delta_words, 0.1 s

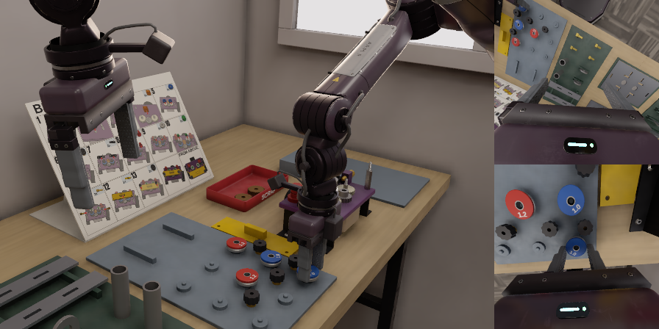R 133 515 777, 0 100 0, 57 0 82, 41. L -155 238 549, 11 99 9, -22 12 -97, 110. Base. Camera 541, 1 38 93, 100 -3 0

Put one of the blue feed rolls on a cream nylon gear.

R right 0 close 3 L right 0 tipaway 0 B500500500
